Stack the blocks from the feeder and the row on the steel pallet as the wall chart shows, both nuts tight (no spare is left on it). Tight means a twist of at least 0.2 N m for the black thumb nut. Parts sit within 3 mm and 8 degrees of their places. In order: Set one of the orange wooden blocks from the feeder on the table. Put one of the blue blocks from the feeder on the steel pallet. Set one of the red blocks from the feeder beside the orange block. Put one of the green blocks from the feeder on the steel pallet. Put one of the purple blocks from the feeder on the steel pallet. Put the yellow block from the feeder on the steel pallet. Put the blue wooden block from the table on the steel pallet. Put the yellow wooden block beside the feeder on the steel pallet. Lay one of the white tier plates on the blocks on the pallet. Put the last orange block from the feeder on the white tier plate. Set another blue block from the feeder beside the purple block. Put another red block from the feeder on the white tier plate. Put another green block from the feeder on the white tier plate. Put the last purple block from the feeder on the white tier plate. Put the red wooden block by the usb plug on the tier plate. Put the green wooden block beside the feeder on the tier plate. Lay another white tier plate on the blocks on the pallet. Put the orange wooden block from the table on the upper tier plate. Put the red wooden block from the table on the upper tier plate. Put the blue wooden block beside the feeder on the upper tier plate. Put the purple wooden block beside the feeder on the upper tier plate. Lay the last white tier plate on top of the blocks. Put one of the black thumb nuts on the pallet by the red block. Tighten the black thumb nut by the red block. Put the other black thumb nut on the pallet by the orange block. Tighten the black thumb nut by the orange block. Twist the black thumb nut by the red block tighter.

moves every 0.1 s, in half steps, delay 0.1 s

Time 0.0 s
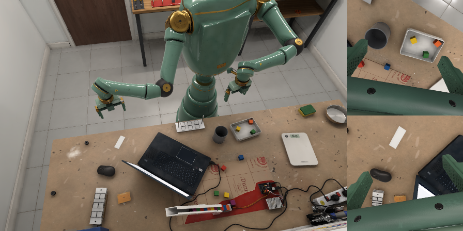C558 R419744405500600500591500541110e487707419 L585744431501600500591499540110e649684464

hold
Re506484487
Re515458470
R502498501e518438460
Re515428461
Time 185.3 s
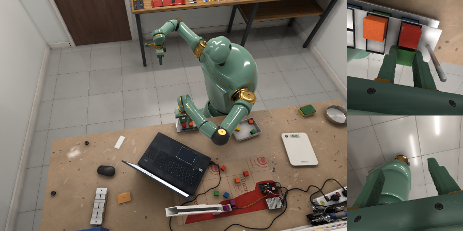C558 R475786547500600500484500599068e507753608 L515807429500600499401499485024e558747371

L502504501500500500507
hold
hold
L502494501
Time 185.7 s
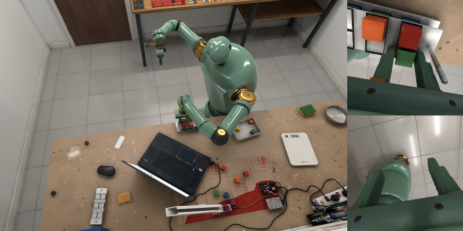C558 R475786547500600500484500599068e507753608 L515808429500600499401500485031e557748371

L500472500
L500448500
L500426500
L502414496
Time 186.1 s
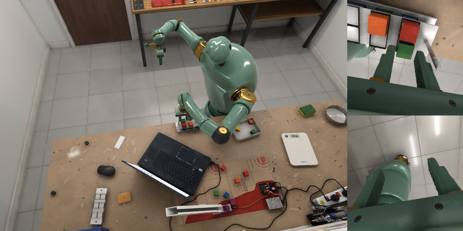C558 R475786547500600500484500599068e507753608 L515800429500600499401499485031e558744371

L511422483504492502500
L521438466506484501500
L535458439511476501500
L545474418513470502500
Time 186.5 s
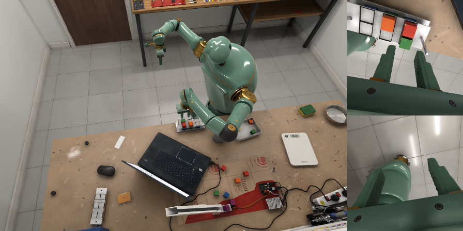C558 R475786547500600500484500599068e507753608 L518785424498600503403499477031e565734370

L552490408513468504500
L553500406513466504515
L554506404511466505500
L553510401511466505500
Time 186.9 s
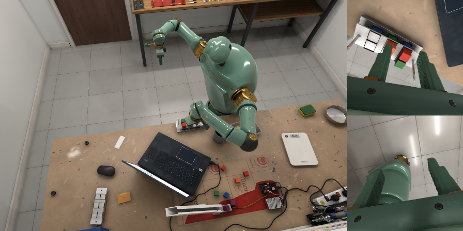C558 R475786547500600500484500599068e507753608 L528783404493599512411499454046e588739359

L551512402513468506500
L549512401512466508500
L551510402509466509500
L553510401509466509500
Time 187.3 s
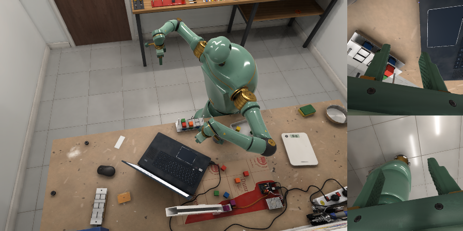C558 R475786547500600500484500599068e507753608 L539786384483597518425499434046e614748357

L553510401509466509500
L553510401509466509500
L552510403506466510500
L551508401505466512500
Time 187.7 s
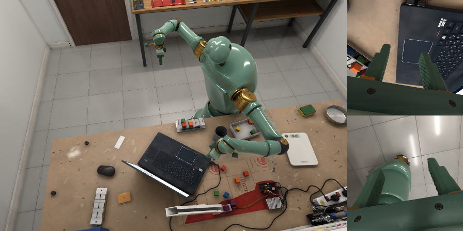C558 R475786547500600500484500599068e507753608 L550788363471594519443500418046e633755361

L550508400505466512500e549522522
L551510398505466512500e539522520
L550510400505466513500e531518518
L551508398502466514500e526512515
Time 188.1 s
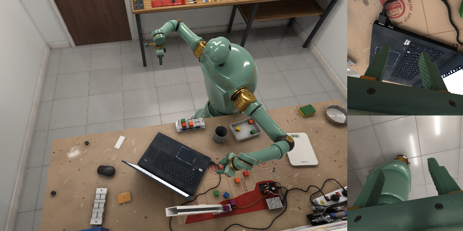C558 R475786547500600500484500599068e507753608 L561790342459590515465500406046e644759367

L551510396502466514500e517510511
L552510394502466514500e511508505
L551514393500466513500e504506500
L544516397498466513500e496502496
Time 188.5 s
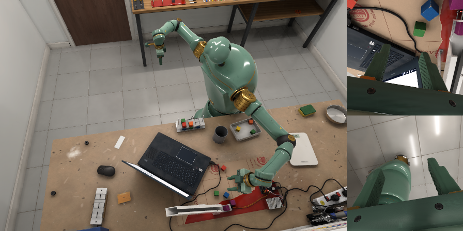C558 R475786547500600500484500599068e507753608 L572792320447584506489500401046e648761369

Re500500500 L531524401498468513500e487502491
L518532410498470513500
L498542437498478508500
L479548465497486505500
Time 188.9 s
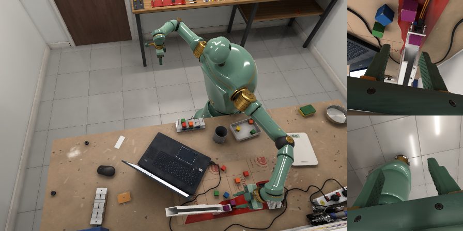C558 R475786547500600500484500599068e507753608 L578798300439579494511500401046e645762368

L470542485
L471532495
L483518498
hold
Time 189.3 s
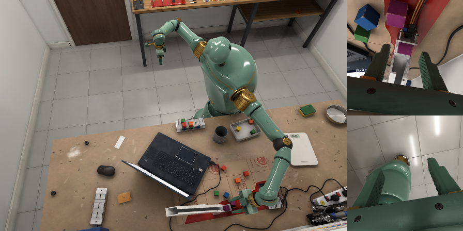C558 R475786547500600500484500599068e507753608 L573806297439578491515500401046e642761366

hold
L499498502
L497500501
L489512499
L482524496
